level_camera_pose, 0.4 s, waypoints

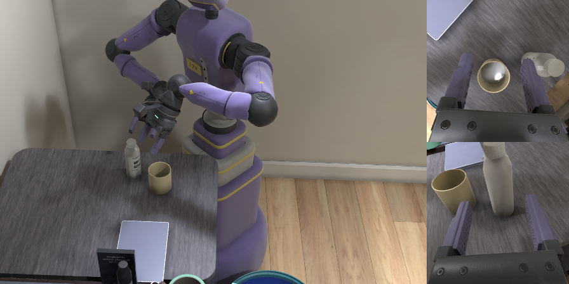R -169 1112 1280, -26 12 -96, -96 0 26, 56. L -137 1026 1129, -45 82 -36, -60 2 80, 50. Camera 1211, 2 67 74, 100 -3 0
R458778570474512404404500526056 L466756532455582464440502580050

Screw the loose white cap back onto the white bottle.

done
